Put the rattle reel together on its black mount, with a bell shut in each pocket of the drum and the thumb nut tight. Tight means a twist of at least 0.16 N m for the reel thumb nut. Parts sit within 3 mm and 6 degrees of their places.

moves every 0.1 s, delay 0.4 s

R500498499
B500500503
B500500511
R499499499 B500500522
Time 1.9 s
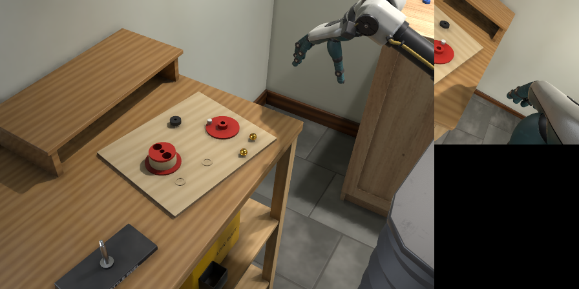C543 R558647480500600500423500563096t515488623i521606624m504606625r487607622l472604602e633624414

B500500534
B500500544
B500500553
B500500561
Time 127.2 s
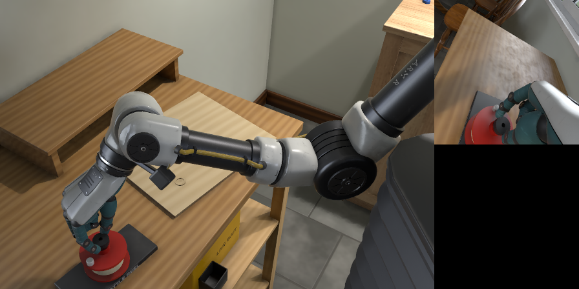C543 R451655367500600500419500442005t503533625i526561626m507545569r491541562l479539557e546621380

hold
Rt503498500i498502500
Rt502496500i499505500
Rt499496500i500505500
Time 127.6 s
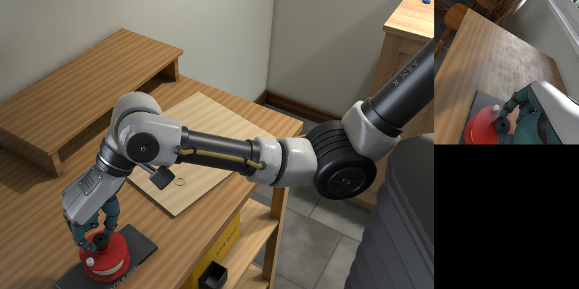C543 R451655367500600500419500442010t511529625i518564625m507545569r491541562l479539557e546621380

Rt494498500i506503500
Rt488502500i512498500
Rt485507500i515494500
Rt489509500i511492500
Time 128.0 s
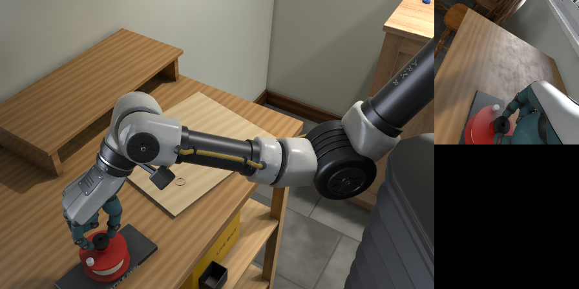C543 R451655367500600500418500442015t515526625i515567625m507545569r491541562l479539557e546621380

Rt496509500i503492500
Rt504510499i496490498
Rt508511499i493489497
Rt509506500i495493498
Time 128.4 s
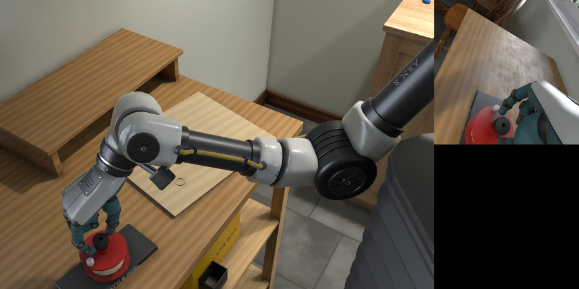C543 R451655367500600500418500442012t501528625i529566625m507545569r491541562l479539557e546621380

Rt509505500
Rt509504500i495494498
Rt510505499i494494497
Rt511505498i493494497
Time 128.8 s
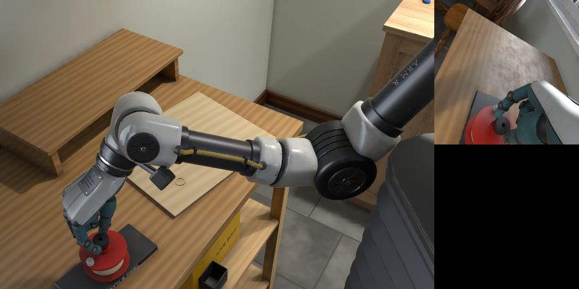C543 R451655367500600500418500442001t500536625i529559625m507545569r491541562l479539557e546621380

Rt511506498i493493497
Rt511507498i494492497
Rt510509498i495492498
Rt509510498
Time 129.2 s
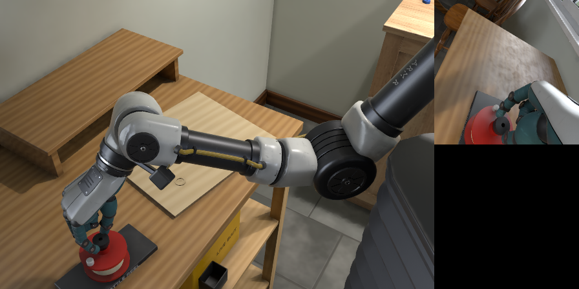C543 R451655367500600500419500442005t504533625i525562626m507545569r491541562l479539557e546621380

Rt504499500i497501500
Rt503496500i499504500
Rt501495499i499505499
Rt497497499i504503499
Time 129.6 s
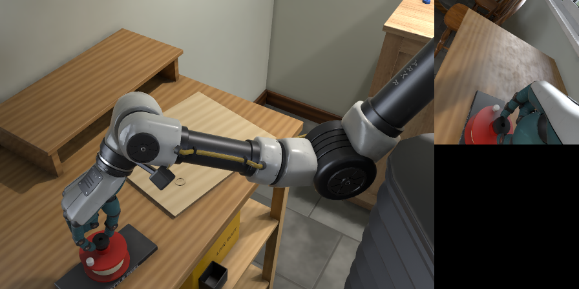C543 R451655367500600500419500442011t511529625i517565626m507545569r491541562l479539557e546621380

Rt490501500i510500500
Rt485505500i514495500
Rt486508500i513493500
Rt493509500i506492500
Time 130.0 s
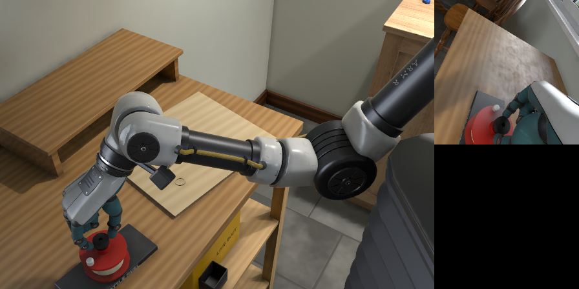C543 R451655367500600500418500442017t514525625i515569625m507545569r491541562l479539557e546621380

Rt502510500i499491499
Rt508511499i495489498
Rt510507500i495492498
Ri495493498
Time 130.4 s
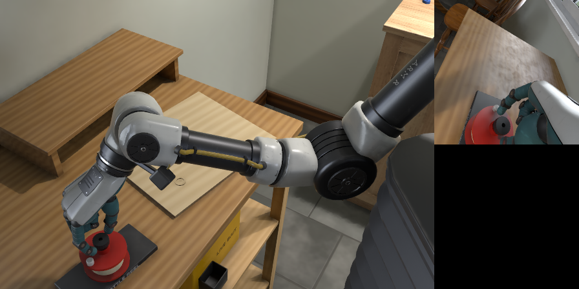C543 R451655367500600500418500442010t498529625i531564625m507545569r491541562l479539557e546621380

Rt509505500i495494498
Rt509505499i494494497
Rt511505498i494494497
Rt511506498i493494497
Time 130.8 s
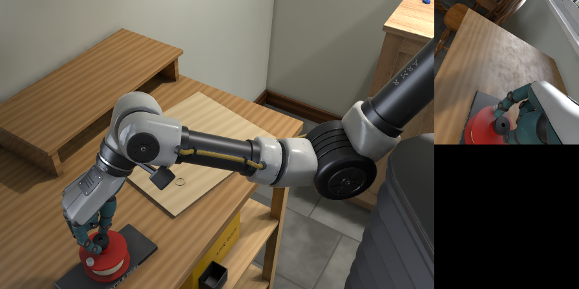C543 R451655367500600500418500442002t501535625i529559625m507545569r491541562l479539557e546621380

Rt512506498i494493497
Rt511508498i494492497
Rt510509498
Rt505499500i496501500
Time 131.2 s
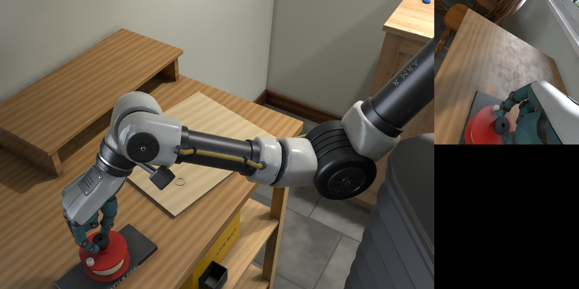C543 R451655367500600500419500442006t504532625i524562625m507545569r491541562l479539557e546621380

Rt503497500i498503500
Rt502495500i499505500
Rt500497500i502504500
Rt493499500i507501500
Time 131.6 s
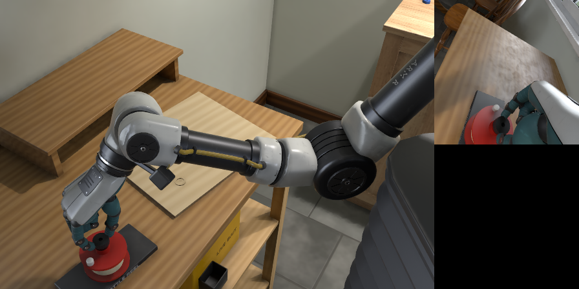C543 R451655367500600500419500442011t512529625i516565625m507545569r491541562l479539557e546621380

Rt487504500i513497500
Rt485507500i514493500
Rt490509500i510492500
Rt498509499i502491499
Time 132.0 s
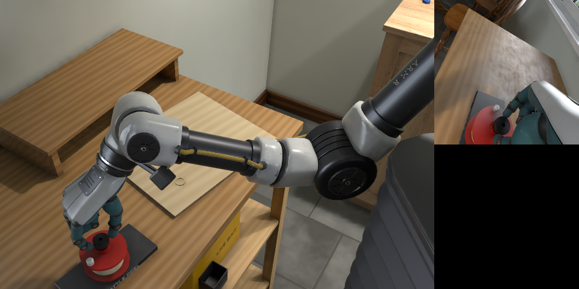C543 R451655367500600500418500442018t514524625i516570625m507545569r491541562l479539557e546621380

Rt506511499i496490498
Rt509511499i494490497
Rt509506500i495493498
Rt509505500i495494498
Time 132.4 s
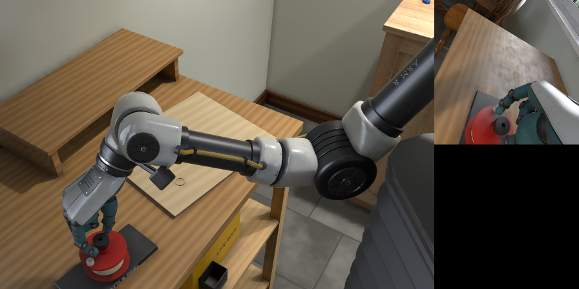C543 R451655367500600500418500442010t499529625i531564626m507545569r491541562l479539557e546621380

Ri494494498
Rt510505499i494494498
Rt511505498i493494497
Rt512506498i494494497
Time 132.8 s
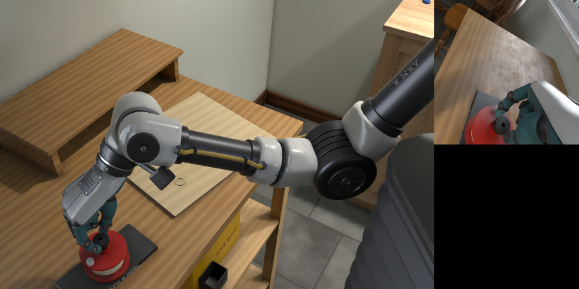C543 R451655367500600500418500442002t501535625i529559625m507545569r491541562l479539557e546621380

Rt512507498i494493497
Rt510509498i495492498
Rt509510498
Rt504499500i497502500
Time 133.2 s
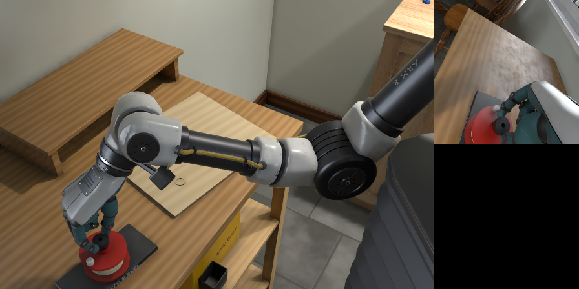C543 R451655367500600500419500442008t505531625i522563626m507545569r491541562l479539557e546621380

Rt502495500i499505500
Ri501505500
R501499499t496497500i505503500
Rt489502500i511498500
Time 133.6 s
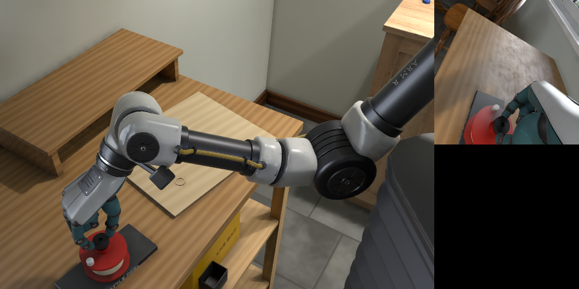C543 R451655367500600500418500442011t513529625i515565626m507545569r491541562l479539557e546621380

Rt485506500i514494500
Rt487508499i512492499
Rt495509499i505492499
Rt503510499i498491498
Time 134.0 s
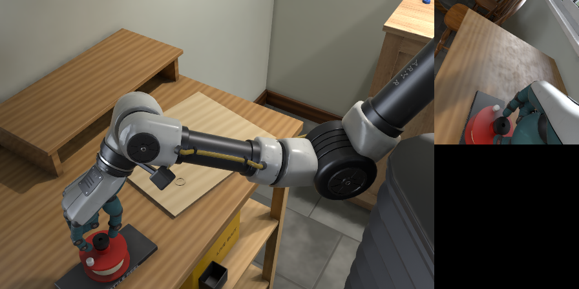C543 R451655367500600500418500442018t512524625i518570626m507545569r491541562l479539557e546621380

Rt508511500i494489498
Rt509506500i494492498
Rt508505500i495494498
Rt509505500i495494498
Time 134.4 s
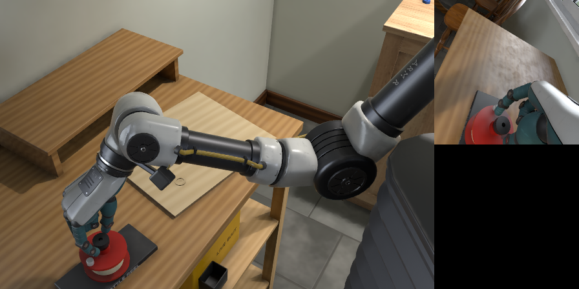C543 R451655367500600500418500442007t498531625i531562625m507545569r491541562l479539557e546621380

Rt510505499i495494498
Rt511505498i494494497
Rt512506498i494494497
Rt512507498i494493497
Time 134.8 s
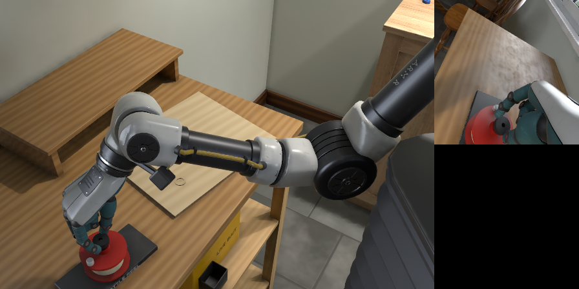C543 R451655367500600500418500442003t501534625i527560625m507545569r491541562l479539557e546621380

Rt511509498i495492498
Ri495492498
Rt504499500i496501500
Rt503497500i498504500
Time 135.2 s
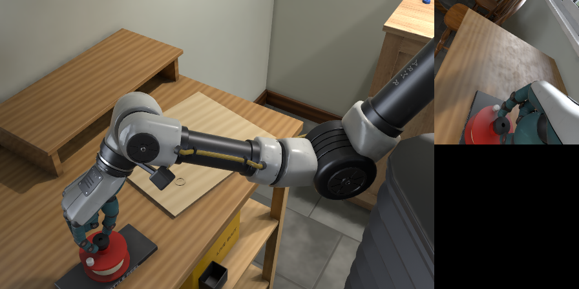C543 R451655367500600500418500442009t507530625i522563625m507545569r491541562l479539557e546621380

Rt502495500i500505500
Rt498497499i503504499
Rt491500500i508500500
Rt486504500i514496500
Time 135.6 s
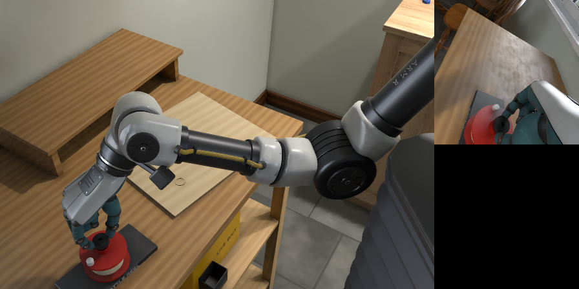C543 R451655367500600500418500442012t513528625i515566626m507545569r491541562l479539557e546621380

Rt486508500i514493500
Rt492509499i508492499
Rt500510500i500491499
Rt507511499i495490498
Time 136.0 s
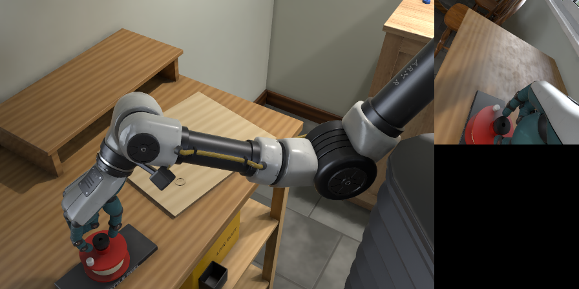C543 R451655367500600500418500442017t509525625i520569625m507545569r491541562l479539557e546621380

Rt508510500i494490498
Rt508505500i495493498
Rt509504500
Rt510504499i495494497
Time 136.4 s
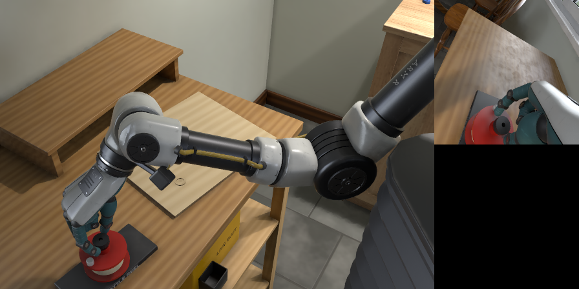C543 R451655367500600500418500442002t499534625i530560625m507545569r491541562l479539557e546621380

Rt510505498i494494497
Rt511506498i493494497
Rt511507498i493494498
Rt511508498i494493498
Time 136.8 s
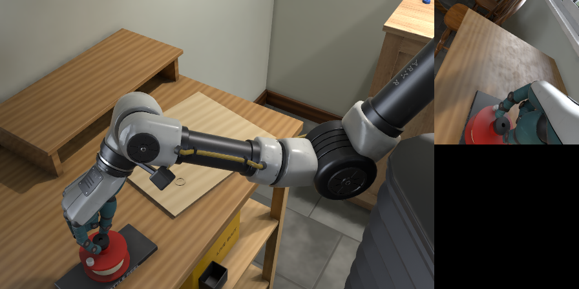C543 R451655367500600500418500442003t502534625i527560626m507545569r491541562l479539557e546621380

Rt510509498i495492498
hold
Rt503498500i498502500
Rt502495500i500505500
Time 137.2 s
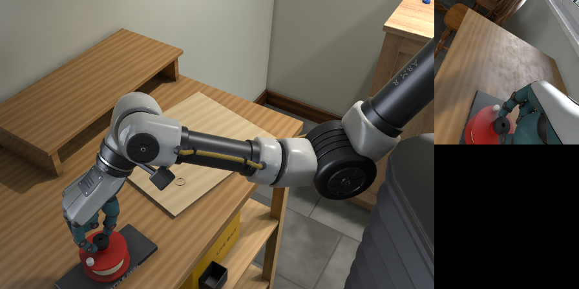C543 R451655367500600500419500442010t508529625i520564626m507545569r491541562l479539557e546621380

Rt500496500i501505500
Rt494498500i506503500
Rt488503500i512498500
Rt485507499i515493499
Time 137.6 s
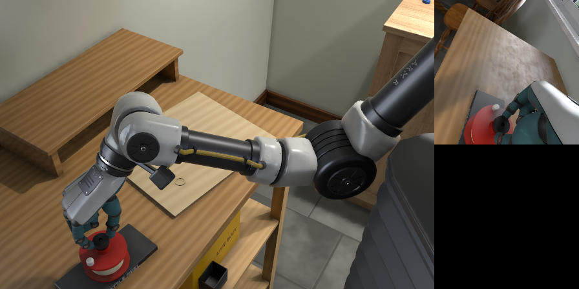C543 R451655367500600500418500442011t513528625i515565626m507545569r491541562l479539557e546621380

Rt489509499i511492499
Rt496509499i503492499
Rt504510500i496491499
Rt509510500i494489498
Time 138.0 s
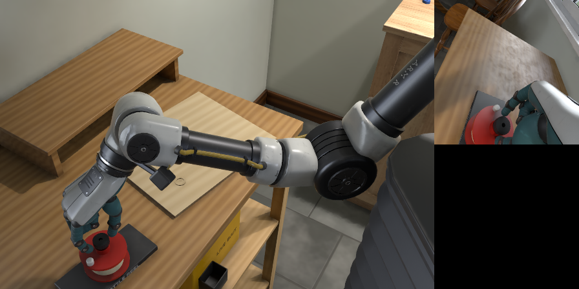C543 R451655367500600500418500442017t508525625i521569626m507545569r491541562l479539557e546621380

Rt509506500i495493498
Rt509505500
Rt509504500i495494498
Rt510504499i494494497
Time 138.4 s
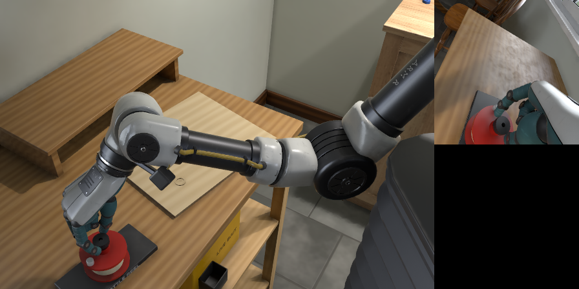C543 R451655367500600500418500442002t499535625i530560625m507545569r491541562l479539557e546621380

Rt511505498i493494497
Rt511506498i493494497
Rt512507498i494493498
Rt511509498i495492498
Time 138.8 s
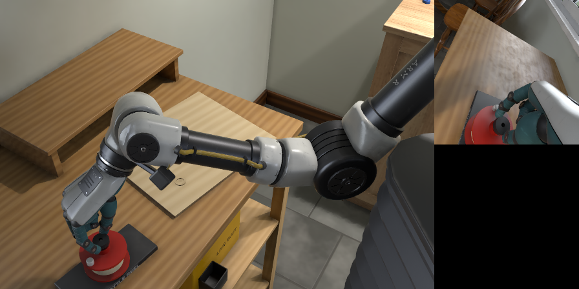C543 R451655367500600500418500442003t502534625i527560626m507545569r491541562l479539557e546621380

Ri496492497
Rt504499500i497501500
Rt502496500i498504500
Rt501495499i500505500
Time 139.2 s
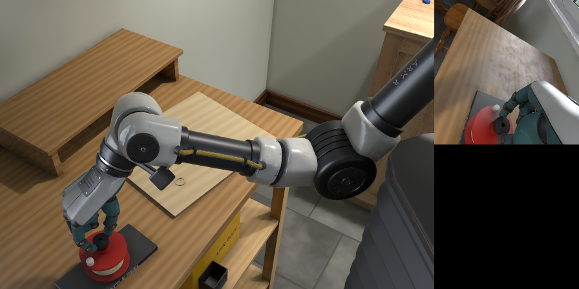C543 R451655367500600500418500442010t509529625i519564626m507545569r491541562l479539557e546621380

Rt497497500i504503500
Rt490501500i510500500
Rt485505500i514495500
Rt486508499i513493499
